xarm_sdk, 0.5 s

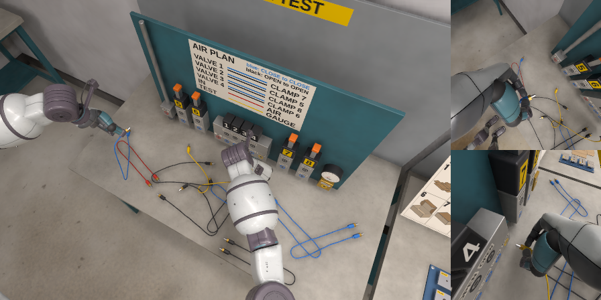R 934 -188 872, 29 33 -90, 3 -94 -34, 0, tips 25 44 133, 27 71 136, 9 56 78. L 739 245 1089, 14 -67 -72, -21 -74 64, 0, tips 25 -43 133, 27 -69 136, 9 -55 79. Base. Camera 468 -347 1949, 40 25 -88, 49 -87 -3
right.set_servo_cartesian([934.1, -188.4, 871.5, -159.4, -16.8, -4.2])
right.set_gripper_position(0)
right.move_thumb(24.9, 43.9, 133.2)
right.move_index(27.0, 70.5, 135.8)
right.move_middle(8.5, 55.9, 78.1)
left.set_servo_cartesian([738.9, 244.6, 1088.7, 138.4, -14.3, -3.8])
left.set_gripper_position(0)
left.move_thumb(25.3, -43.1, 133.5)
left.move_index(27.1, -69.5, 135.7)
left.move_middle(9.0, -55.5, 78.6)
base.move(0.0, 0.0, 0.0)

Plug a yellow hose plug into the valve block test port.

right.set_servo_cartesian([934.2, -188.1, 871.2, -159.4, -16.7, -4.1])
right.move_thumb(25.0, 48.2, 131.2)
right.move_index(28.0, 65.5, 132.9)
right.move_middle(8.5, 55.9, 78.9)
left.set_servo_cartesian([777.2, 216.9, 1019.6, 118.9, -10.5, 4.5])
left.move_thumb(27.3, -52.1, 129.5)
left.move_index(28.2, -61.5, 131.7)
left.move_middle(8.9, -55.5, 79.3)
base.move(-0.1, 0.2, 0.0)
